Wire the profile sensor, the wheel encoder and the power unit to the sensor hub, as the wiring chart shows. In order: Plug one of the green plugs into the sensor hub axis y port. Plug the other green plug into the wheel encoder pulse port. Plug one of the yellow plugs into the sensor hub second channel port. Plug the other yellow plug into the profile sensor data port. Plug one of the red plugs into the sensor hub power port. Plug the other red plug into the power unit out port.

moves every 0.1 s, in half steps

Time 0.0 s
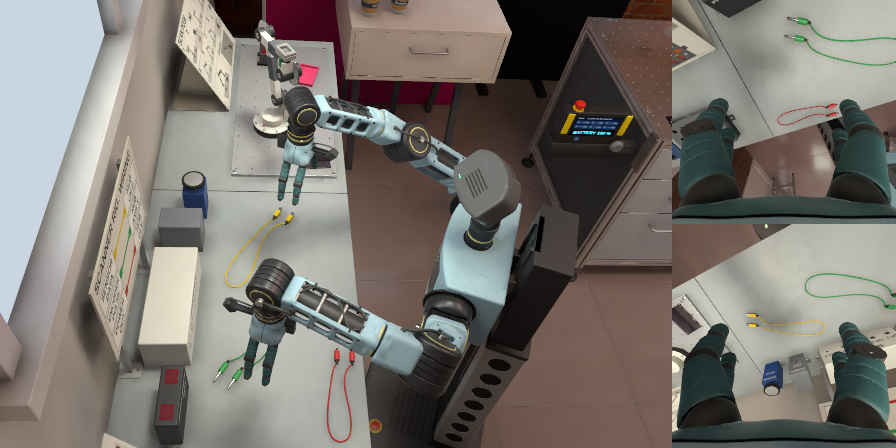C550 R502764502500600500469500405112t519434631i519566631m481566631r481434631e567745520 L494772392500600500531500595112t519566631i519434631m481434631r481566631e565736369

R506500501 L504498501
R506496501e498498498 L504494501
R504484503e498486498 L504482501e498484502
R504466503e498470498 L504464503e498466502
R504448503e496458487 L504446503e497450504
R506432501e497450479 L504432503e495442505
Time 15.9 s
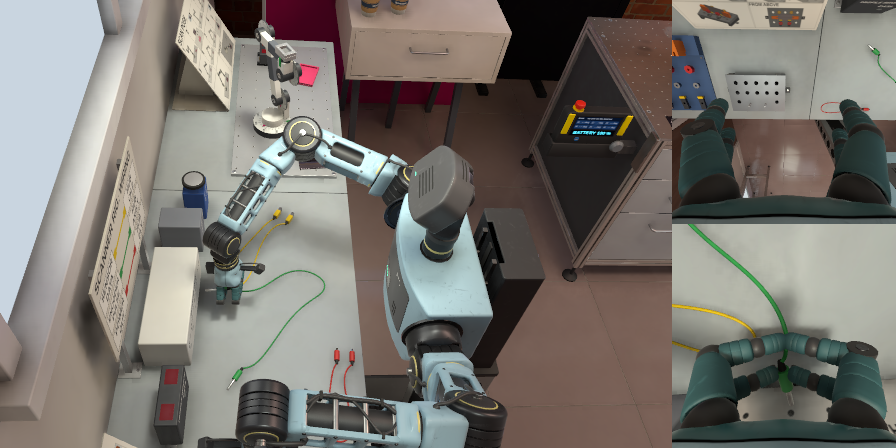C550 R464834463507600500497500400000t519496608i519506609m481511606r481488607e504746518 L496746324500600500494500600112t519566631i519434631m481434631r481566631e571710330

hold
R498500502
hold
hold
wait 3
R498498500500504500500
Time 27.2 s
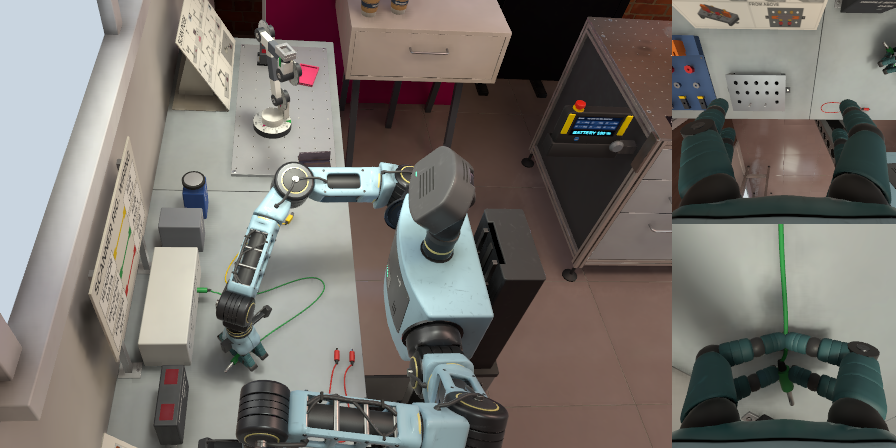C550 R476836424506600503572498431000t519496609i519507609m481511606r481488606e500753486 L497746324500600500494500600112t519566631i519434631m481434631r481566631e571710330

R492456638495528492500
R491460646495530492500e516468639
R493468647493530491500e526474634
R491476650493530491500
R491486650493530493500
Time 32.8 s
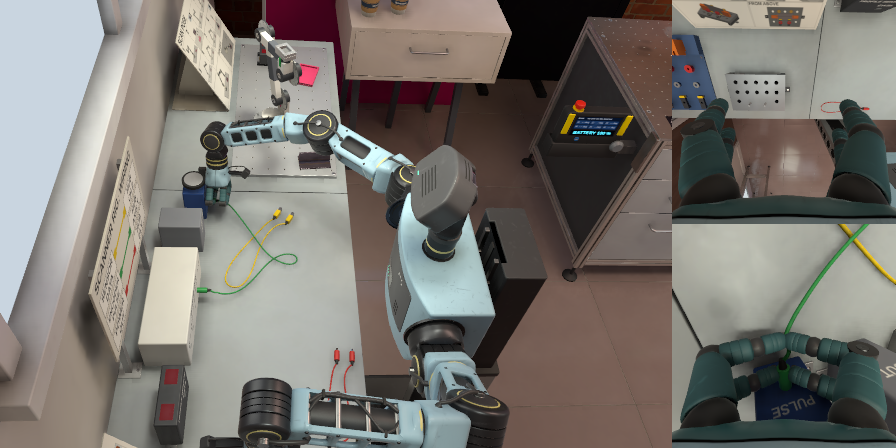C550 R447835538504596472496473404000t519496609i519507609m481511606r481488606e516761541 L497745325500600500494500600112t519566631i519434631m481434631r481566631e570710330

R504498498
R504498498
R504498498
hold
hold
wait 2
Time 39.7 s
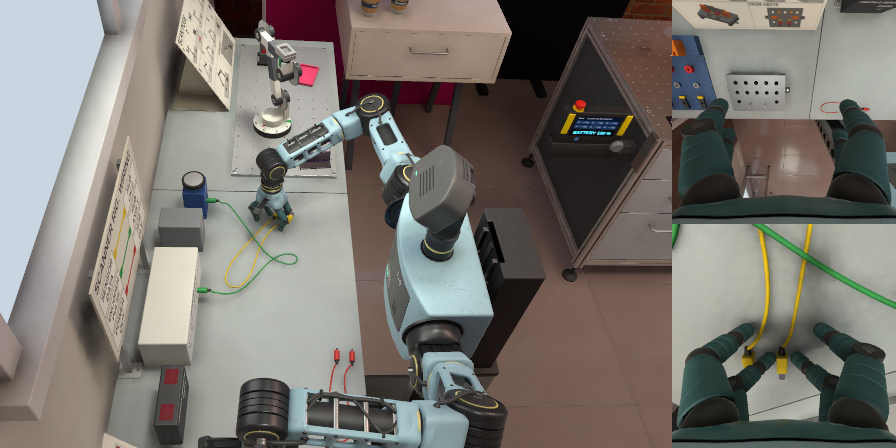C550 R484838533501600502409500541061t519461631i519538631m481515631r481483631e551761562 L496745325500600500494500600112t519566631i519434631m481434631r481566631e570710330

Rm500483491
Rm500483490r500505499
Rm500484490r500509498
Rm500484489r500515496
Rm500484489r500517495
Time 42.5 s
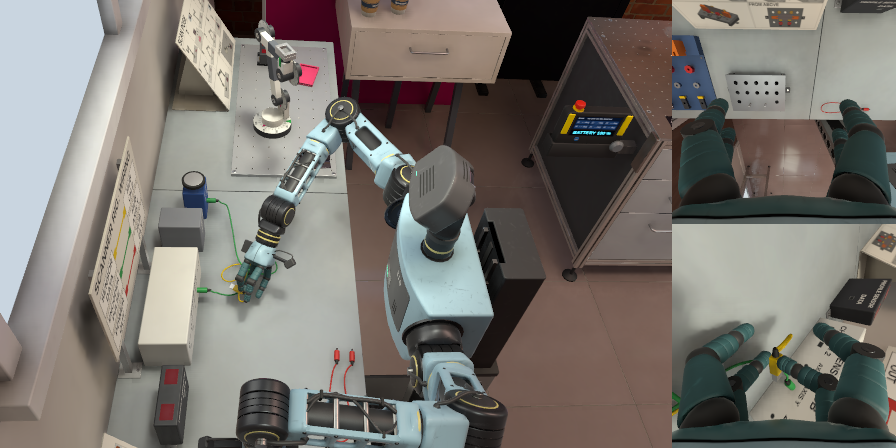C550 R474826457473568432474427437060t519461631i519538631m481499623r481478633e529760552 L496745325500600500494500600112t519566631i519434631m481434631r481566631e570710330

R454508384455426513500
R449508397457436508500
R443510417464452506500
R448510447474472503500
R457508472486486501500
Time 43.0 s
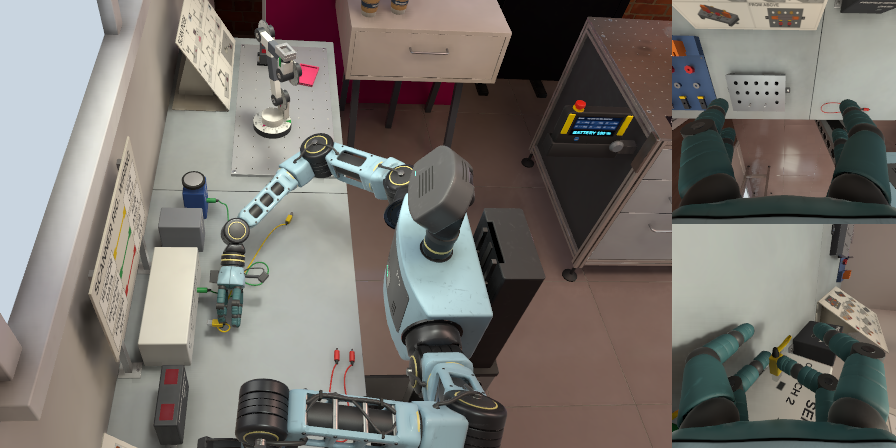C550 R464828437502549413501413451060t519461631i519538631m481499623r481478633e516779537 L496746324500600500494500600112t519566631i519434631m481434631r481566631e570710330

R473506491
hold
hold
hold
hold
hold
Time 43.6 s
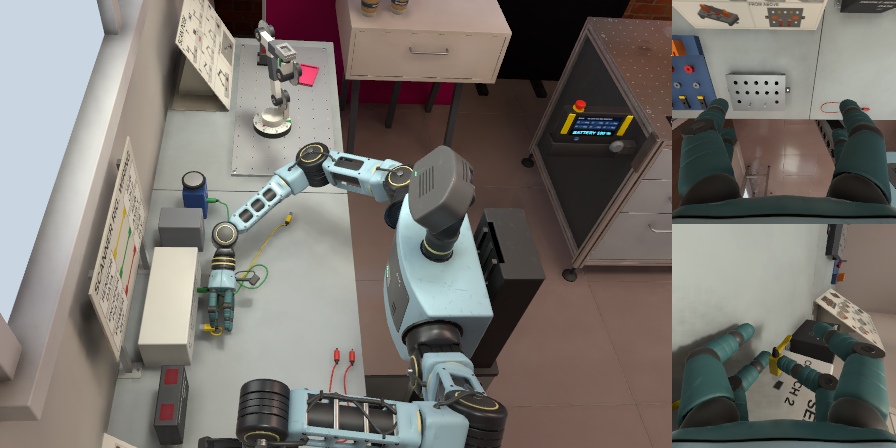C550 R460828436504546411502411454060t519461631i519538631m481499623r481478633e514781533 L496745324500600500494500600112t519566631i519434631m481434631r481566631e570710330

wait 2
R498498500
R492498499
R484496498500498500500
R478496498
R474498499
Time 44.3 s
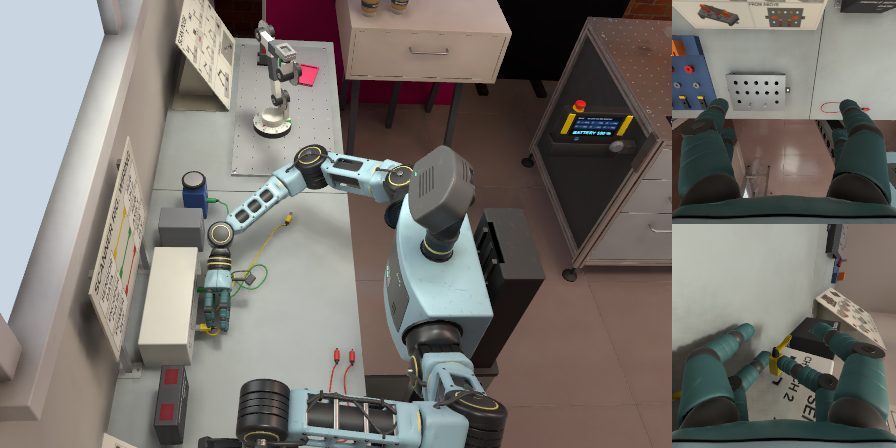C550 R458828436505546412503411454060t519461631i519538631m481499623r481478633e513782531 L496745324500600500494500600112t519566631i519434631m481434631r481566631e570710330

R476498498
R478498500500500500500
R484498500
R486498501
hold
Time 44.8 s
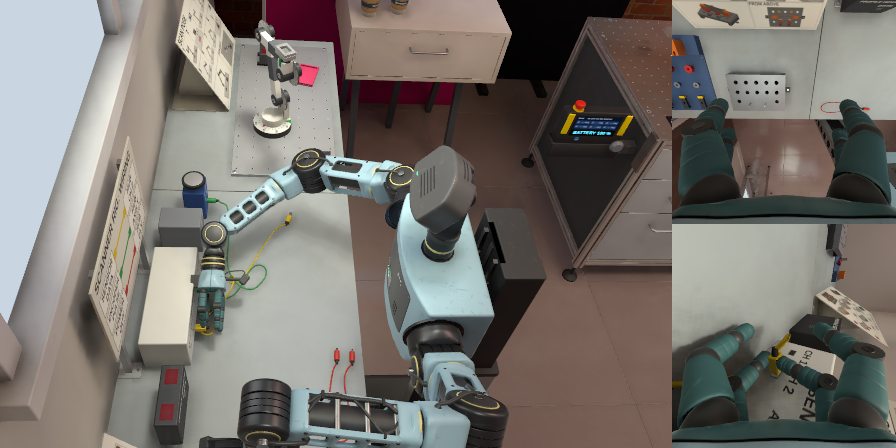C550 R455828435505546412502411454060t519461631i519538631m481499622r481477633e511782528 L497745325500600500494500600112t519566631i519434631m481434631r481566631e570710330

hold
hold
hold
Rm500516507r500492500
Rr500488500
Rm500518507r500487499
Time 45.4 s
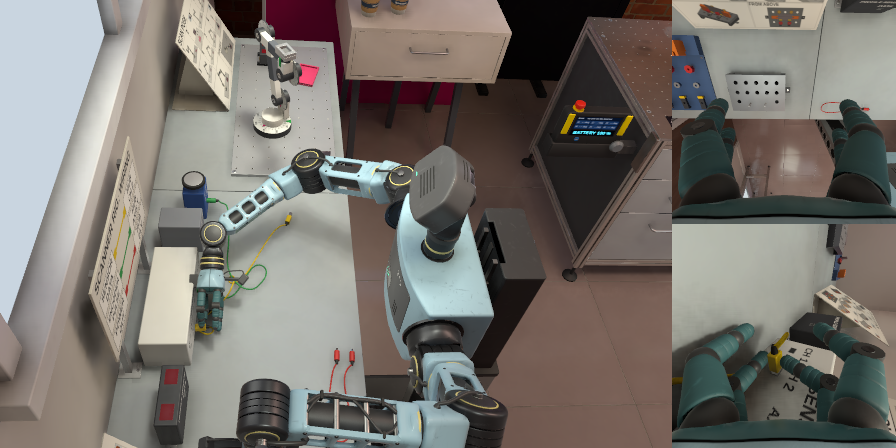C550 R454828435505546412502411454060t519461631i519538631m481507626r481473633e511782527 L496745324500600500494500600112t519566631i519434631m481434631r481566631e570710330

Rm500517504r500493499
Rm500516503r500501499
Rm500513502r500505499
hold
Rm500503500r500503499
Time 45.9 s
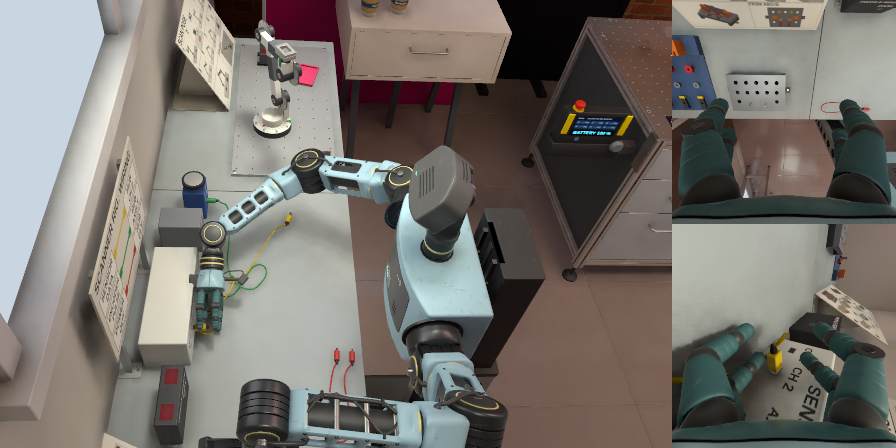C550 R454828435505546412503411454060t519461631i519538631m481527631r481470632e511782527 L497745324500600500494500600112t519566631i519434631m481434631r481566631e570710330

Rm500501500
hold
hold
R506500501512498501500e490476497
R510502501528496499500
R518504502552494499500
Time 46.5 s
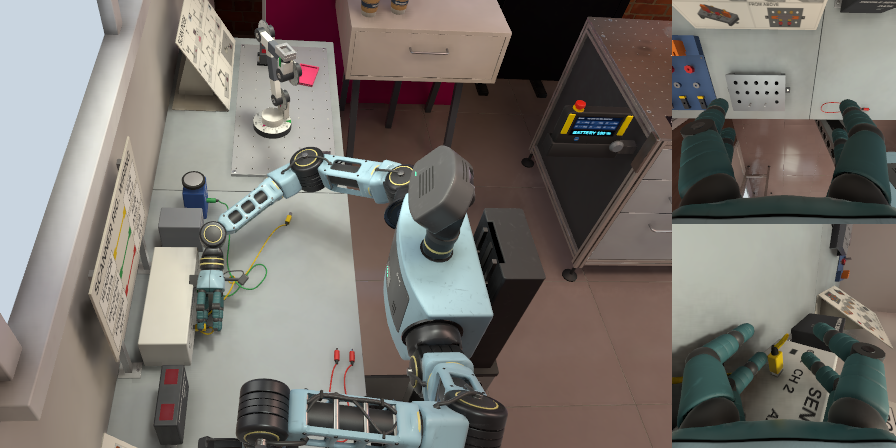C550 R454828435506551414503414449060t519461631i519538631m481528631r481472631e510780527 L496745325500600500494500600112t519566631i519434631m481434631r481566631e571710330

R522506504570492499500
R522504504572494499500
R517504504560496500500
R511502505540498500500
hold
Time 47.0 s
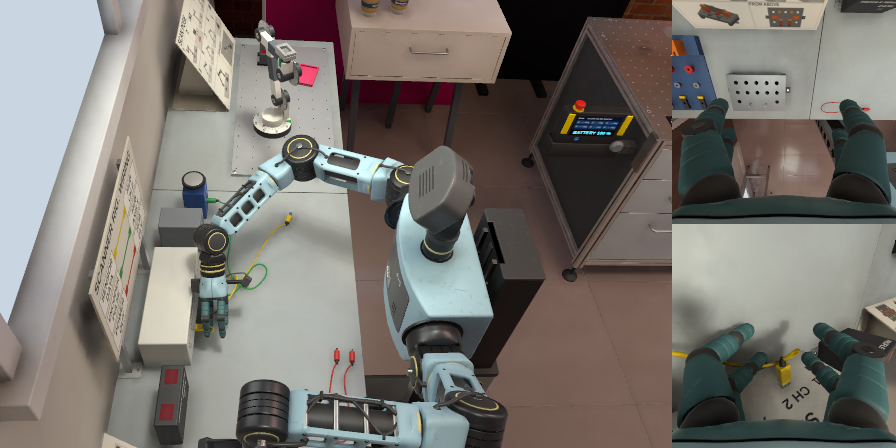C550 R458830436509581442505441419060t519461631i519538631m481528631r481472631e504765522 L497746324500600500494500600112t519566631i519434631m481434631r481566631e571710330

hold
hold
hold
hold
Rm500490501r500510501
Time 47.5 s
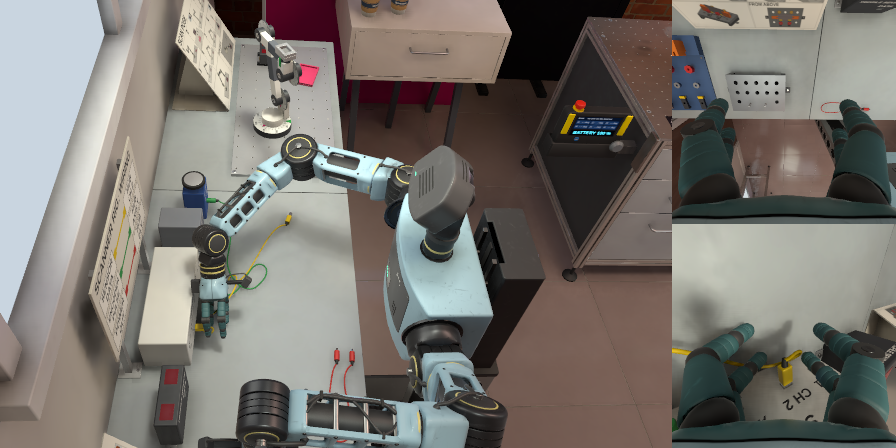C550 R458830437509583445505444417060t519461631i519538631m481528631r481472631e504764521 L496745324500600500494500600112t519566631i519434631m481434631r481566631e571710330

Rm500481495r500519495
Rm500481495r500519495
Rm500482493r500518493
Rm500483492r500517492
Rm500483491r500517491
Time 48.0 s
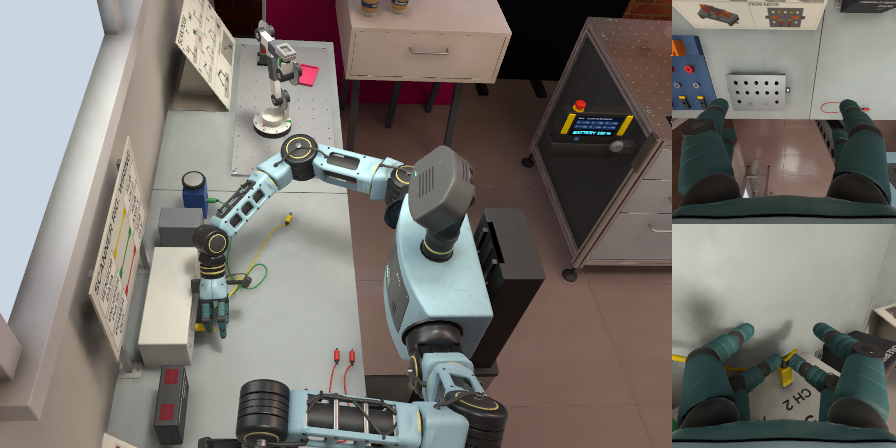C550 R458830436509583445505444417060t519461631i519538631m481510627r481490627e504764521 L496745324500600500494500600112t519566631i519434631m481434631r481566631e571710330

hold
hold
Rm500484491
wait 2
R498498500
R496496498
R490496499498500502500
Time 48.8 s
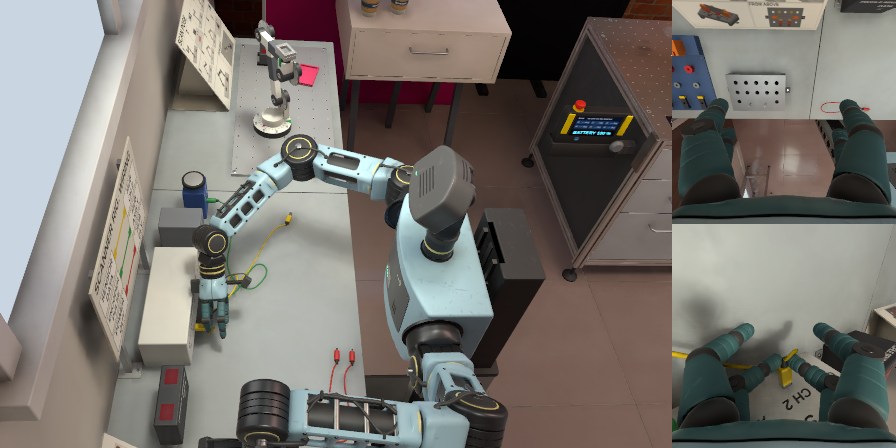C550 R458830436509583445505444417060t519461631i519538631m481510627r481490627e504764520 L497745324500600500494500600112t519566631i519434631m481434631r481566631e571710330

R484496498e495496486
R480498498
R478498498
R480498500500500502500
hold
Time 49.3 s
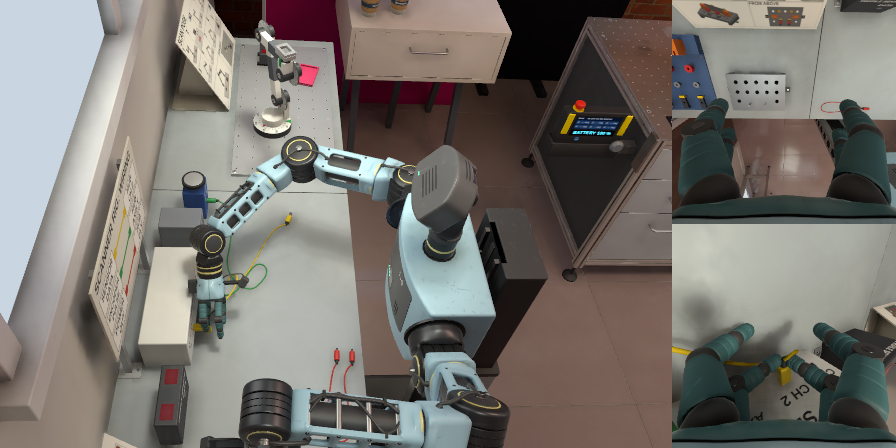C550 R456830436509583444505444417060t519461631i519538631m481509626r481490627e503764518 L497745325500600500494500600112t519566631i519434631m481434631r481566631e570710330

hold
hold
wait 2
R492498503
R496498502
R500498504
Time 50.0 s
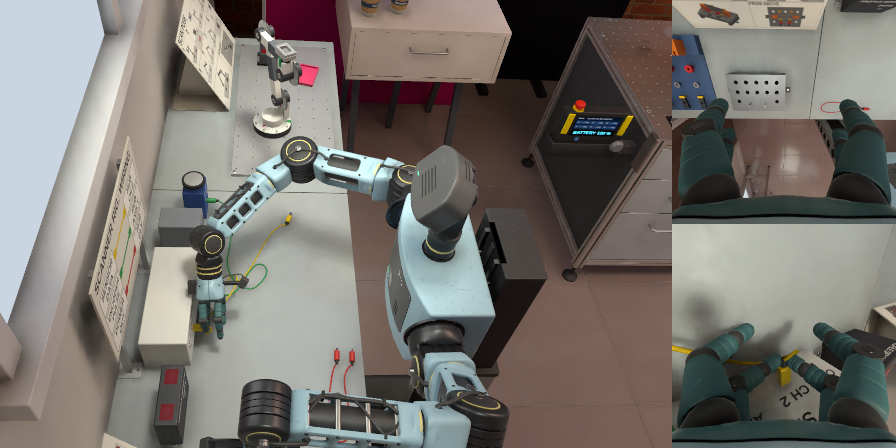C550 R456830436509583445506444417060t519461631i519538631m481509626r481490627e503764518 L497745324500600500494500600112t519566631i519434631m481434631r481566631e570710330

R504498504
hold
hold
hold
hold
hold
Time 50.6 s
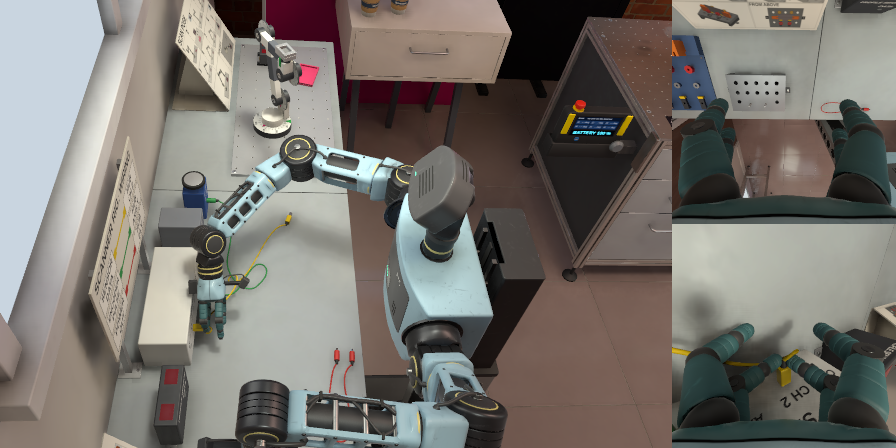C550 R456830436509583445506444417060t519461631i519538631m481509626r481490627e503764519 L496746324500600500494500600112t519566631i519434631m481434631r481566631e571710330

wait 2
Rm500508499r500491499
Rm500508498r500492498
hold
Rm500508498r500492498
Rm500505503r500495502
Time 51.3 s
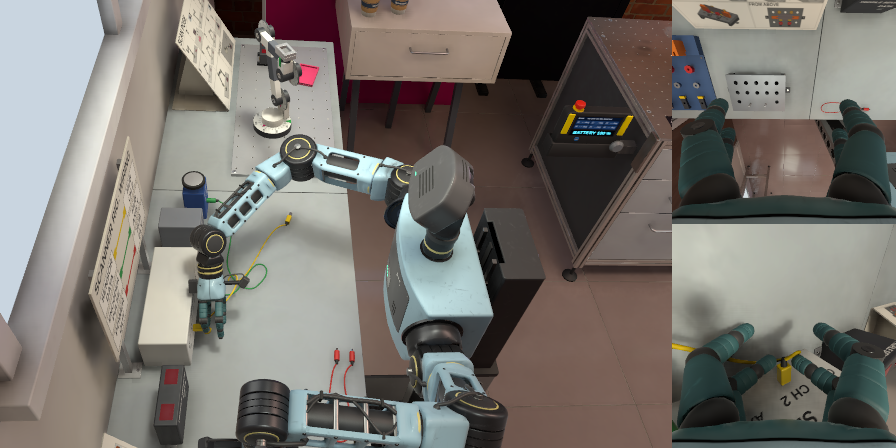C550 R456830436509583444506444417060t519461631i519538631m481517624r481482625e503764520 L496745324500600500494500600112t519566631i519434631m481434631r481566631e571710330

Rm500499503r500500503
Rm500495503r500505503
R502498502m500497503r500504503
Rm500500503r500500503
Rm500502503
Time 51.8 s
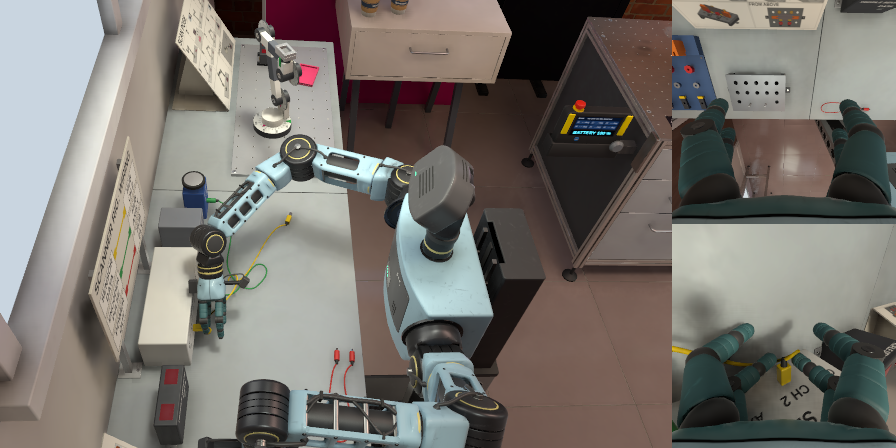C550 R456830436509583445506444417060t519461631i519538631m481516629r481483629e503764520 L496746324500600500494500600112t519566631i519434631m481434631r481566631e571710330

hold
hold
hold
R507490507
R512480517500502500500
R524466538502510500500
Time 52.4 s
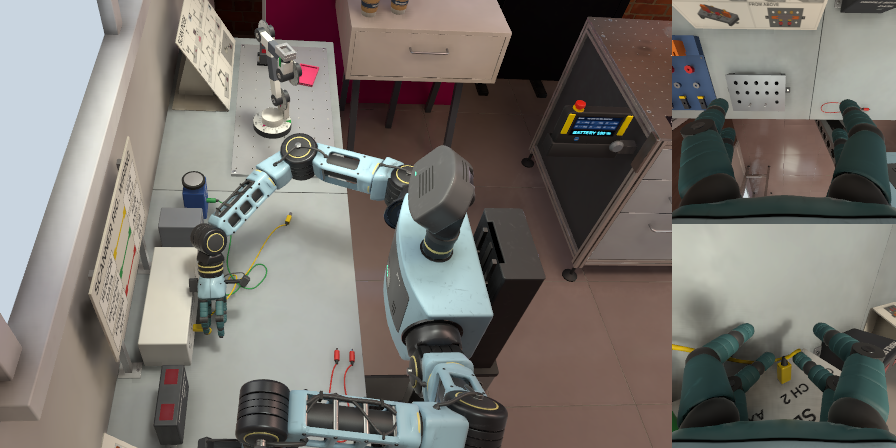C550 R457829437508583444506444417060t519461631i519538631m481518631r481481631e504763521 L496746324500600500494500600112t519566631i519434631m481434631r481566631e571710330

R536458561506522501500
R549462587514542501500
R561470606520560500500e568432598
R566480620524574496500e580434596
R571486623523582494500e585446588
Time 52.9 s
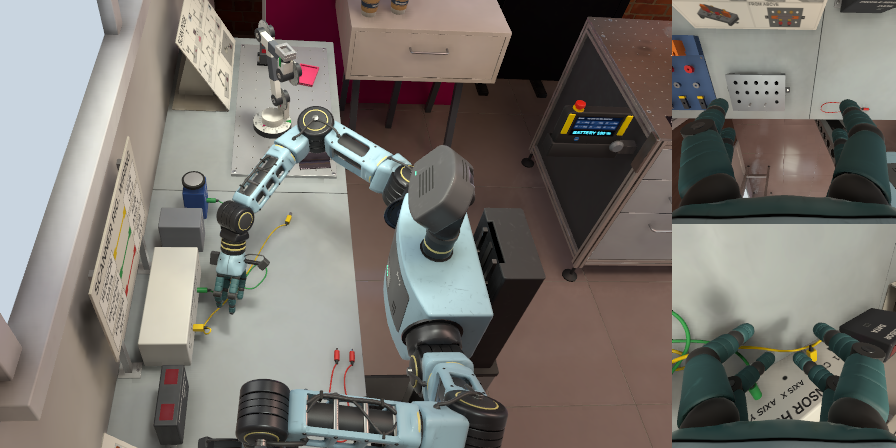C550 R465823453493588453481452414060t519461631i519538631m481518631r481482631e514752538 L497745325500600500494500600112t519566631i519434631m481434631r481566631e571710330

R569492626523586490500e586464578
R565494628523588488500e588494574
R561496630523590486500
R560498633522590482500
R558500635522590480500
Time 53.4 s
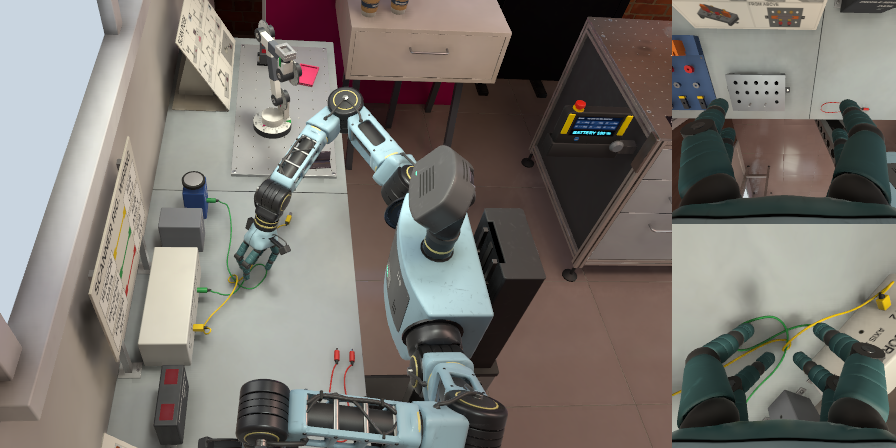C550 R477822479478594476432467435060t519461631i519538631m481518631r481482631e532750553 L496745325500600500494500600112t519566631i519434631m481434631r481566631e570710330

R556500635520588478500
R552500639517588474500
R553500641515588472500
R551502646511590471500
R551506644509588471500
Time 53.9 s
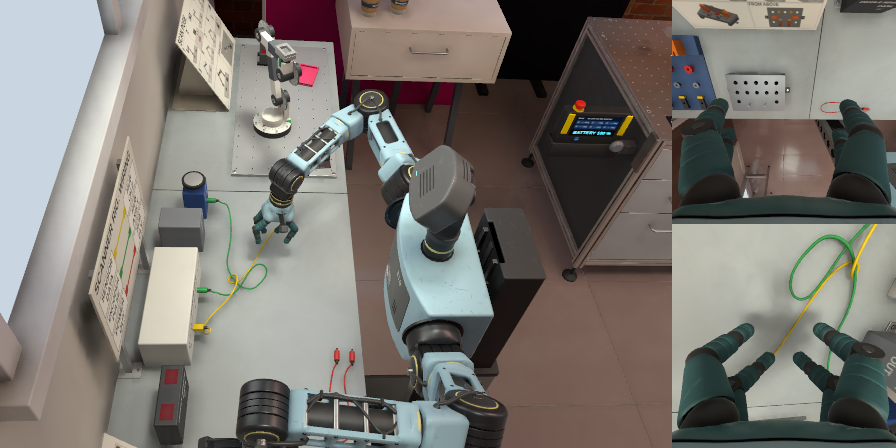C550 R487822507486599497402486484060t519461631i519538631m481518631r481482631e550757561 L496745325500600500494500600112t519566631i519434631m481434631r481566631e570710330

R545514630506578475500
R539524609504566478500
R528530574502544484500
R516530543503526490500
R510522519
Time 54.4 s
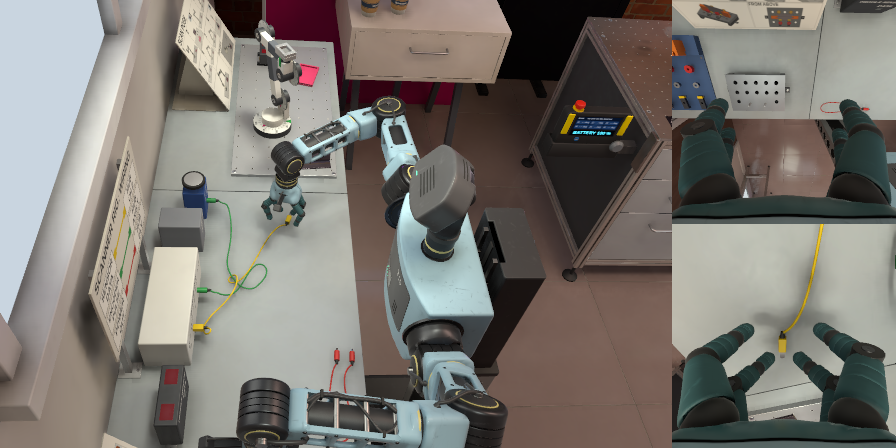C550 R494826527500600501403500524060t519461631i519538631m481518631r481482631e561763563 L497745325500600500494500600112t519566631i519434631m481434631r481566631e570710330

R505512508
hold
hold
hold
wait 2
R502510500
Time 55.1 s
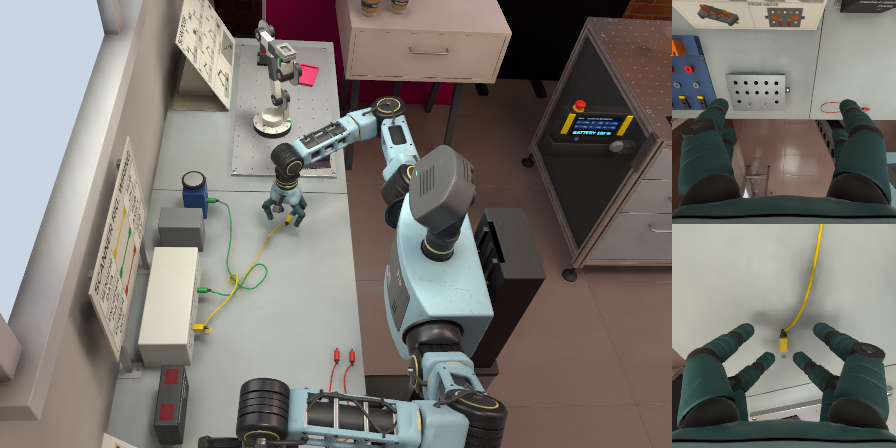C550 R495828528501600502403500526060t519461631i519538631m481518631r481482631e561763563 L496745325500600500494500600112t519566631i519434631m481434631r481566631e570710330

R502524500
R502542498
R502552498498500502500
R502548498
R504536500
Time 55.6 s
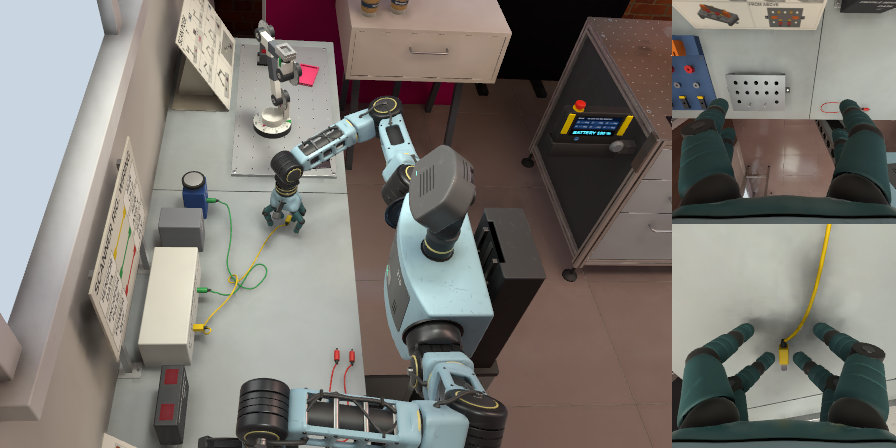C550 R495835527501600502403500526060t519461631i519538631m481518631r481482631e559763563 L496745325500600500494500600112t519566631i519434631m481434631r481566631e570710330

R502520500
hold
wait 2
R502500500
hold
hold
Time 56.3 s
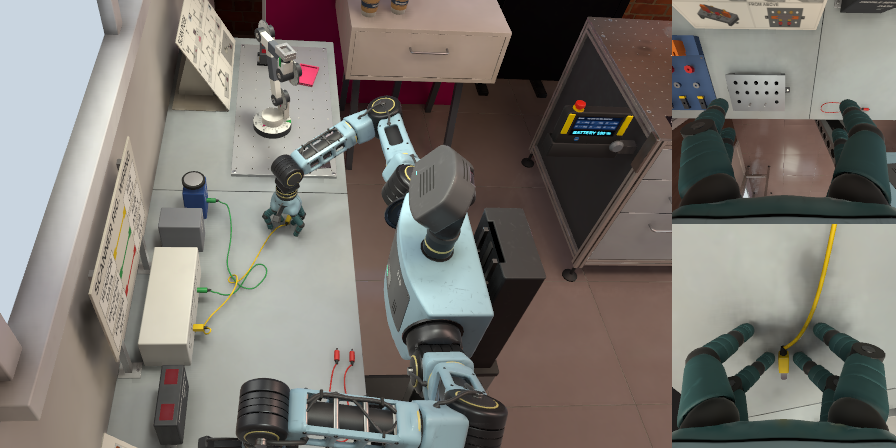C550 R495838527500600501403500526060t519461631i519538631m481518631r481482631e559763563 L496745325500600500494500600112t519566631i519434631m481434631r481566631e570710330

Rm500485496r500503500
Rm500482493
Rm500482492
Rm500483491r500503500
Rm500484490r500507499
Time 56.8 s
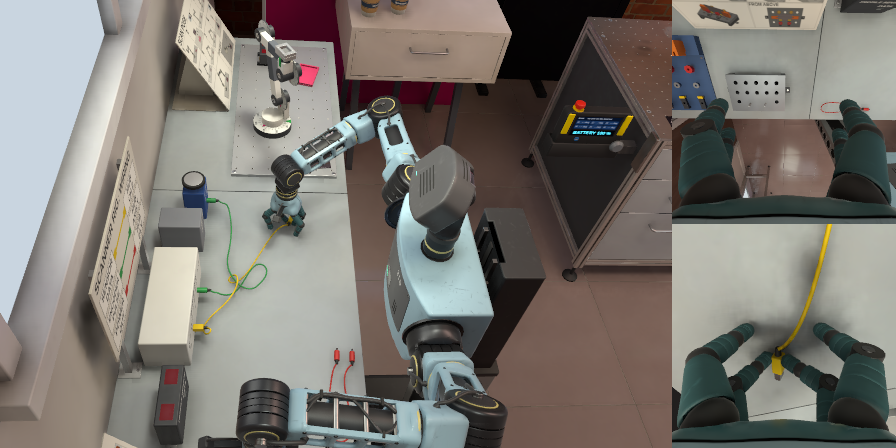C550 R495838527500600501403500526060t519461631i519538631m481503625r481479632e559763563 L496745325500600500494500600112t519566631i519434631m481434631r481566631e570710330

Rm500484490r500513498
Rm500484489r500515497
Rm500485489
Rm500485489
hold
hold
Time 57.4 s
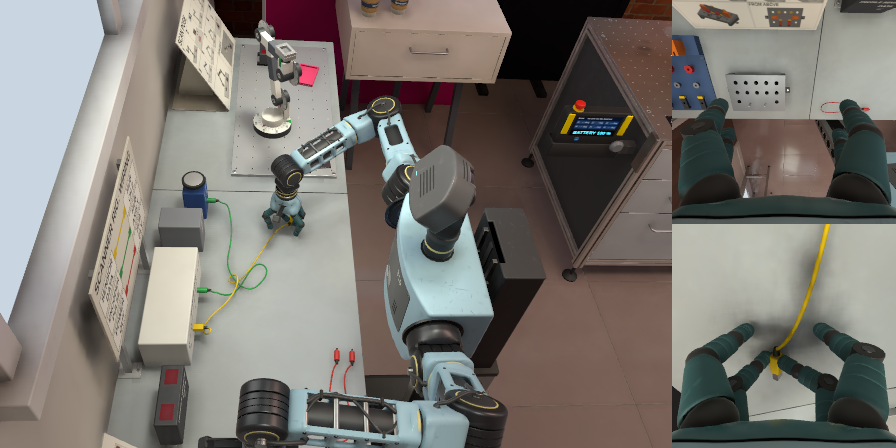C550 R495838527500600501403500526060t519461631i519538631m481500623r481478633e559763563 L496745325500600500494500600112t519566631i519434631m481434631r481566631e570710330

R504492500
R504482496500498500500
R500468478500490504500
R495458454503482510500
R490456417504468518500
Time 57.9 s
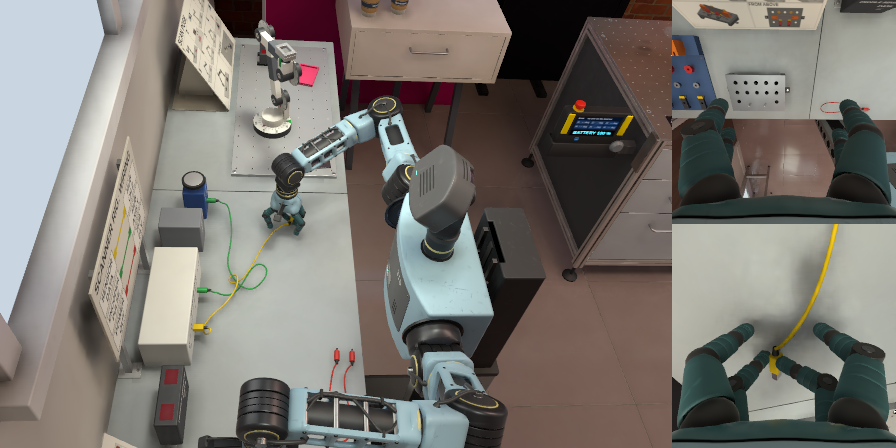C550 R494834525498600502402498522060t519461631i519538631m481498622r481477634e559763563 L496745325500600500494500600112t519566631i519434631m481434631r481566631e570710330

R487458387505456526500
R484460367501446530500
R485464357499442532500
R485468355495442533500
R485476355491440533500
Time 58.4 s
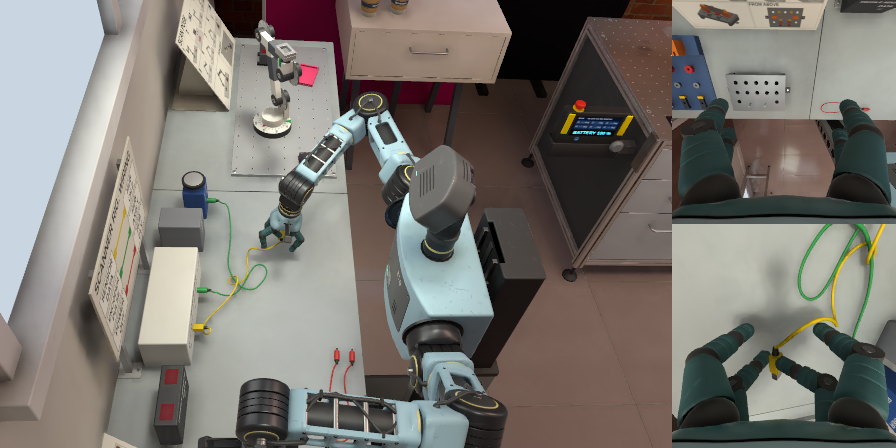C550 R491827503481598501402481492060t519461631i519538631m481498622r481477634e547758561 L496745325500600500494500600112t519566631i519434631m481434631r481566631e570710330

R483484353489440533500
R481492353487440533500e411482459
R479498355483440532500e413482451
R479500355481440530500
R479500357479440528500
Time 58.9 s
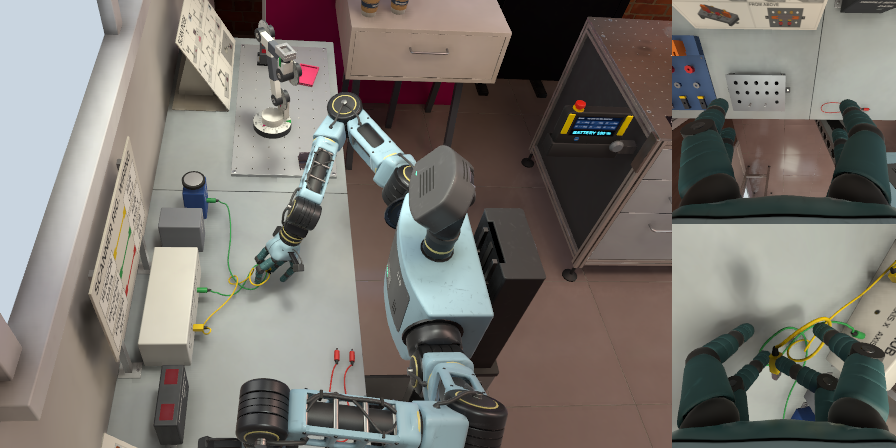C550 R486825471462590481422457455060t519461631i519538631m481498622r481477634e529754552 L496745325500600500494500600112t519566631i519434631m481434631r481566631e570710330

R480502359477440528500
R476502362475440527500
R474502362472438525500e440516444
R474502362470438521500e441514438
R472500362468438519500e443512431
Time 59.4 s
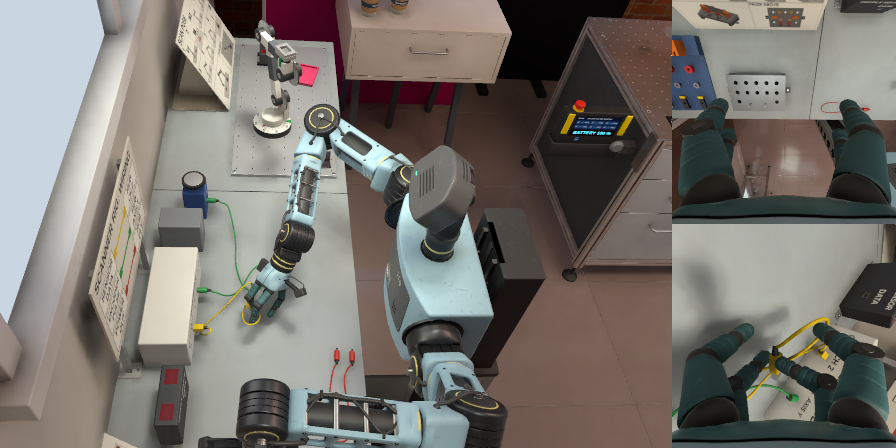C550 R481825442462578451453438437060t519461631i519538631m481497621r481476634e516756540 L496745325500600500494500600112t519566631i519434631m481434631r481566631e570710330

R470500362468440519500e442508421
R468502365465440516500
R468504363465440512500
R464506365463442510500e439416319
R454504368463446510500e453424296
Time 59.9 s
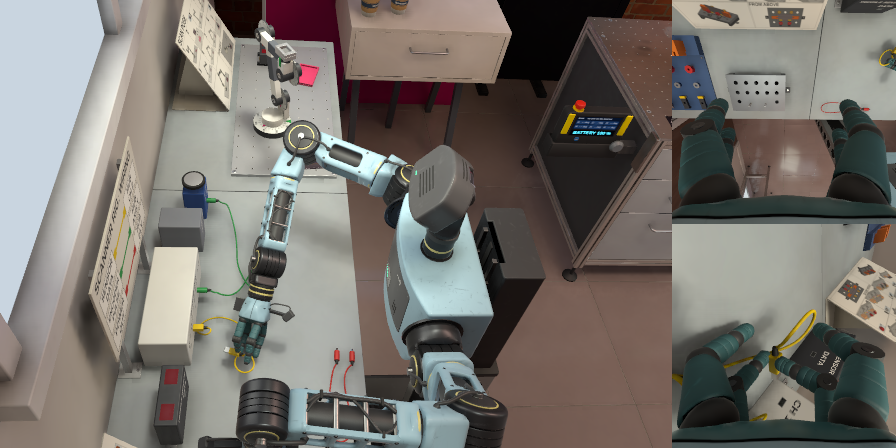C550 R477826417480564426482423439060t519461631i519538631m481497621r481476634e503751518 L496745325500600500494500600112t519566631i519434631m481434631r481566631e571710330

R447502379467448509500e470468306
R444506401475456507500e483526355
R447510429482466504500e490558399
R454512462e494558442
R462508484e497544468
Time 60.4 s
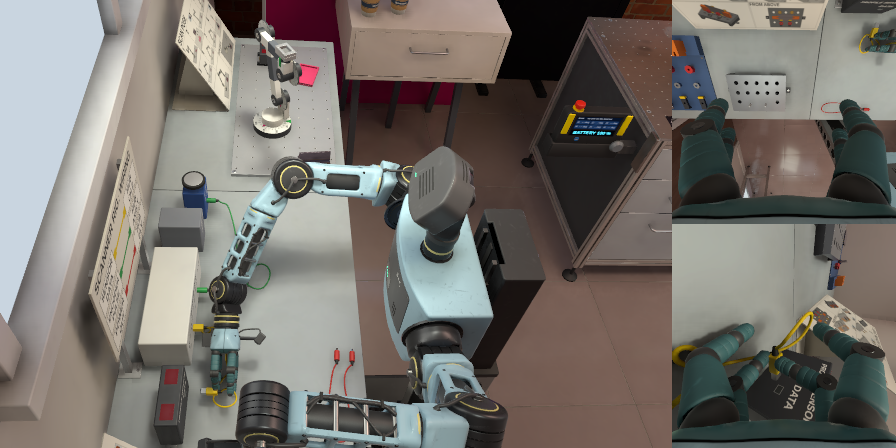C550 R467828395504548412502412452060t519461631i519538631m481497621r481476634e499752490 L496746324500600500494500600112t519566631i519434631m481434631r481566631e571710330

R478504496e498524484
hold
hold
hold
hold
hold
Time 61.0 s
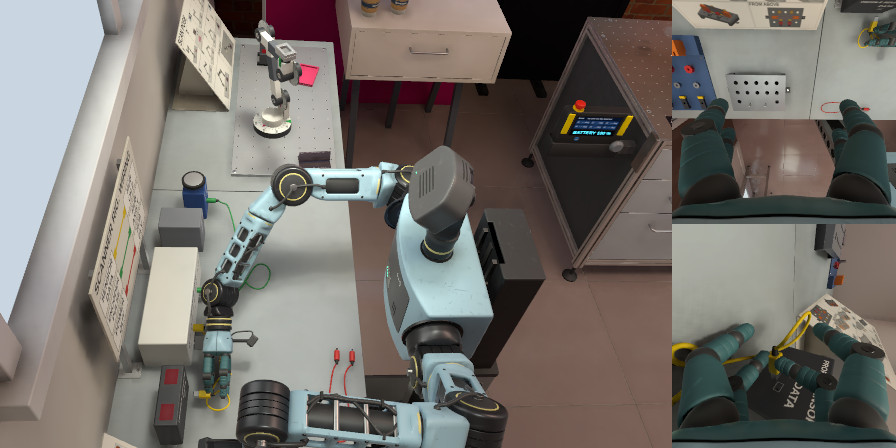C550 R463829393505547412503412453060t519461631i519538631m481497621r481476634e499755488 L496746324500600500494500600112t519566631i519434631m481434631r481566631e571710330

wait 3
R500498504
hold
hold
R496498502498498500500
R490496503
R482496502500496500500e499518488
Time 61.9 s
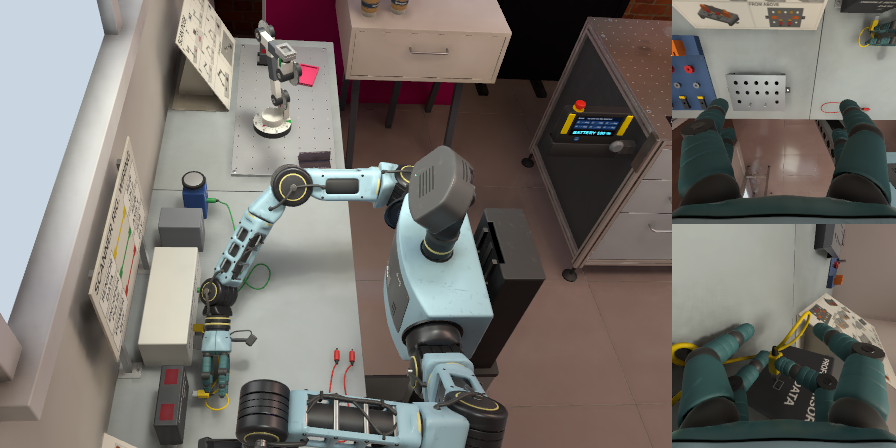C550 R462828394505546411503411454060t519461631i519538631m481497621r481476634e499755488 L496746324500600500494500600112t519566631i519434631m481434631r481566631e571710330

R474496503500496500500e501520486
R472496501e501524488
R472496501e501524488
R478496500e499520492
R482498502e503516494
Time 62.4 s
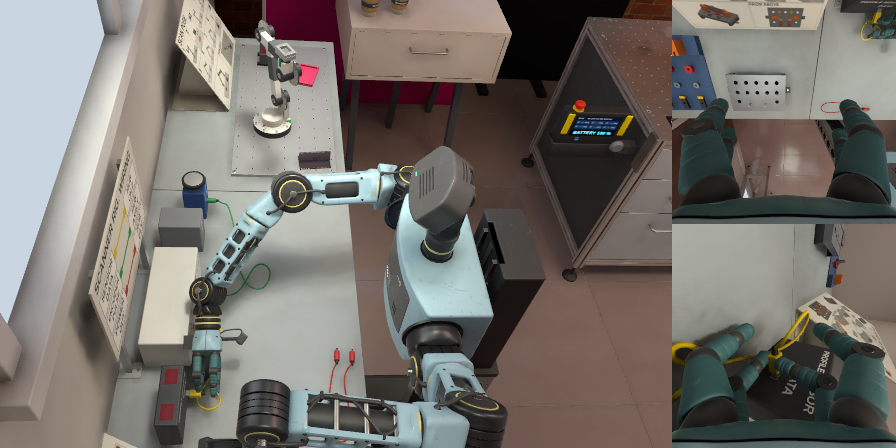C550 R457828393507546412504411454060t519461631i519538631m481497621r481476634e499759486 L497745324500600500494500600112t519566631i519434631m481434631r481566631e571710330

R488500501e502514496
hold
hold
hold
hold
Rm500507506r500498500
